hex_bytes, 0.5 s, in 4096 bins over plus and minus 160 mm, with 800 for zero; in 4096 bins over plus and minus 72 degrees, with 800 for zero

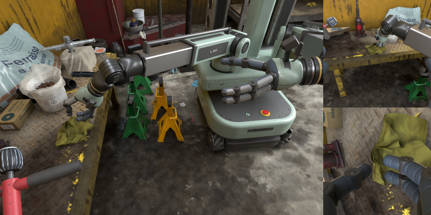R -340 488 502, -70 71 -3, 69 69 20, 15, tips 0 -16 144, 12 16 146, -12 17 146. L 147 265 388, -96 18 20, 20 0 98, 126, tips 0 75 145, 12 -74 147, -12 -74 147. Camera 1024, -3 68 73, 100 4 0

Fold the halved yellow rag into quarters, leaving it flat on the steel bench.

7B77C28B77E67F1789D9480079582C80083F824800830825800800800800800800000800800800800800800800800800
